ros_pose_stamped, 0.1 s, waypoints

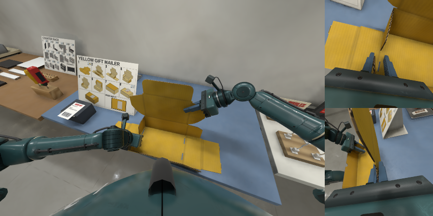R 464 -108 180, 20 77 -60, 97 -25 0, 3. L 412 127 35, 53 -14 -84, -25 -97 0, 28. Base. Head 0 45. Camera 111 0 540, 71 0 -71, 0 -100 0
right_pose: {position: {x: 0.4644, y: -0.1075, z: 0.1801}, orientation: {x: -0.708, y: -0.547, z: -0.352, w: 0.274}}
right_gripper: {position: 0.0027}
left_pose: {position: {x: 0.4121, y: 0.1269, z: 0.0349}, orientation: {x: 0.950, y: -0.123, z: 0.283, w: 0.035}}
left_gripper: {position: 0.0277}
base: {forward: 0.0000, left: 0.0000, turn_left: 0.000}
head: {pan: -0.001, tilt: 0.784}

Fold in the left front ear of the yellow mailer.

right_pose: {position: {x: 0.4564, y: -0.1055, z: 0.1781}, orientation: {x: -0.709, y: -0.549, z: -0.350, w: 0.272}}
right_gripper: {position: 0.0000}
left_pose: {position: {x: 0.4221, y: 0.1209, z: 0.0249}, orientation: {x: 0.951, y: -0.124, z: 0.280, w: 0.036}}
left_gripper: {position: 0.0261}
base: {forward: -0.0001, left: 0.0004, turn_left: -0.001}
head: {pan: -0.003, tilt: 0.784}
